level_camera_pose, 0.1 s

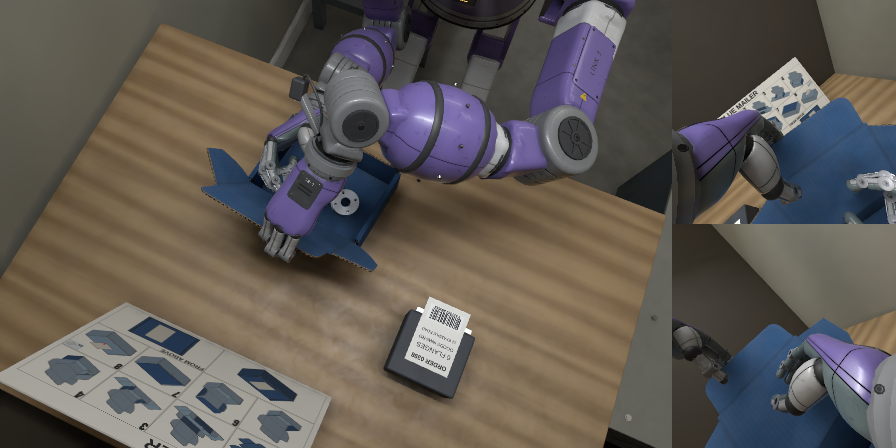R -77 809 312, 9 12 -99, -98 -14 -11, 24, tips 15 27 125, 24 67 125, 6 66 125, -10 40 66. L -69 731 228, -6 100 0, 60 4 80, 60, tips 15 -9 124, 21 -85 125, 4 -84 125, -13 -85 121. Base. Camera 1792, -1 96 29, 100 1 0
R481702328509512401402486489024t500500500i500500500m500500500r500500500 L483683307494600500560504580060t500500500i500500500m500500500r500500500 B500500500

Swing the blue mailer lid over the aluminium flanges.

L485680311494600500560503580060
